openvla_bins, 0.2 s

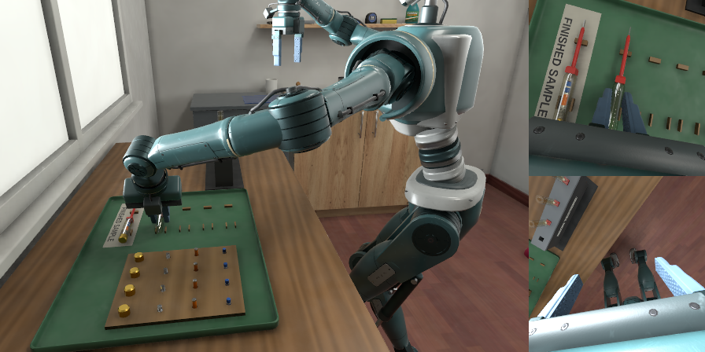R 71 -353 1162, 0 93 38, 55 -32 77, 110. L -235 92 866, -7 62 78, 99 -5 14, 17. Base. Camera 442, 0 -93 -38

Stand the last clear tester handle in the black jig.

128 128 128 128 128 128 255 129 109 124 123 138 130 0 128 128 128
